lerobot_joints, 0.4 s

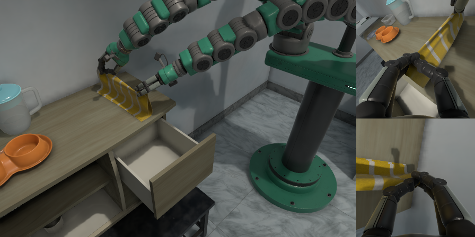R joints -1 21 14 10 128 -15 -108, 831 -629 904, 34 -61 -72, 18 -71 68, 0, tips 0 0 144, 12 -1 146, -12 8 149. L joints -44 23 4 12 11 1 47, 824 -408 904, 69 -55 -47, -73 -55 -42, 0, tips 0 1 145, 12 1 146, -12 -9 148. Camera 1279 233 1407, -55 -55 -64, -70 72 -2
{"right_j1.pos": -1.5, "right_j2.pos": 21.0, "right_j3.pos": 14.3, "right_j4.pos": 10.1, "right_j5.pos": 127.6, "right_j6.pos": -15.1, "right_j7.pos": -108.1, "right_grip.pos": 0, "right_thumb_x.pos": 0.0, "right_thumb_y.pos": 0.1, "right_thumb_z.pos": 143.9, "right_index_x.pos": 11.5, "right_index_y.pos": -1.2, "right_index_z.pos": 145.9, "right_middle_x.pos": -11.5, "right_middle_y.pos": 8.3, "right_middle_z.pos": 148.9, "left_j1.pos": -44.2, "left_j2.pos": 23.1, "left_j3.pos": 4.1, "left_j4.pos": 11.6, "left_j5.pos": 11.0, "left_j6.pos": 0.9, "left_j7.pos": 47.2, "left_grip.pos": 0, "left_thumb_x.pos": 0.0, "left_thumb_y.pos": 0.8, "left_thumb_z.pos": 144.9, "left_index_x.pos": 11.5, "left_index_y.pos": 1.1, "left_index_z.pos": 146.2, "left_middle_x.pos": -11.5, "left_middle_y.pos": -8.6, "left_middle_z.pos": 148.0}

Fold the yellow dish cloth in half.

{"right_j1.pos": -3.0, "right_j2.pos": 20.1, "right_j3.pos": 16.5, "right_j4.pos": 12.1, "right_j5.pos": 119.0, "right_j6.pos": -13.7, "right_j7.pos": -101.3, "right_grip.pos": 0, "right_thumb_x.pos": 0.0, "right_thumb_y.pos": 11.0, "right_thumb_z.pos": 137.9, "right_index_x.pos": 11.5, "right_index_y.pos": -10.2, "right_index_z.pos": 141.0, "right_middle_x.pos": -11.5, "right_middle_y.pos": -7.7, "right_middle_z.pos": 140.9, "left_j1.pos": -43.2, "left_j2.pos": 22.4, "left_j3.pos": 2.5, "left_j4.pos": 13.9, "left_j5.pos": 11.3, "left_j6.pos": -1.5, "left_j7.pos": 48.7, "left_grip.pos": 0, "left_thumb_x.pos": 0.0, "left_thumb_y.pos": -12.5, "left_thumb_z.pos": 137.7, "left_index_x.pos": 11.5, "left_index_y.pos": 10.7, "left_index_z.pos": 141.3, "left_middle_x.pos": -11.5, "left_middle_y.pos": 5.8, "left_middle_z.pos": 140.8}
